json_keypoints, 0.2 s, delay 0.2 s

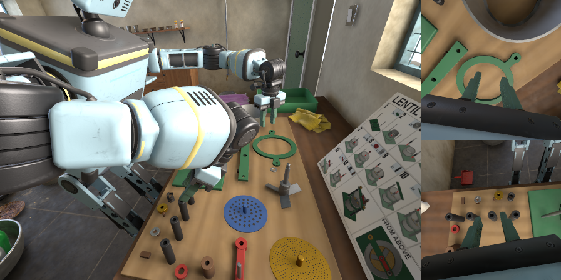R 404 -250 926, -58 -10 -81, -17 98 0, 36. L 620 174 901, 0 0 -100, 84 55 0, 38. Base. Camera 555 -554 1265, -21 83 -52, 98 20 -9
{"right": {"points": [473.3, -237.8, 1023.4, 408.7, -277.3, 926.2, 399.0, -222.1, 926.4]}, "left": {"points": [620.6, 173.6, 1021.2, 644.3, 189.5, 901.2, 595.9, 157.8, 901.3]}, "base": [0.0, 0.0, 0.000]}

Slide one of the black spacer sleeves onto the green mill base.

{"right": {"points": [486.0, -251.9, 1005.5, 412.6, -280.6, 910.7, 412.1, -224.6, 910.7]}, "left": {"points": [658.9, 212.3, 1015.6, 681.0, 230.9, 895.6, 636.5, 193.9, 895.6]}, "base": [-0.2, 0.0, 0.000]}
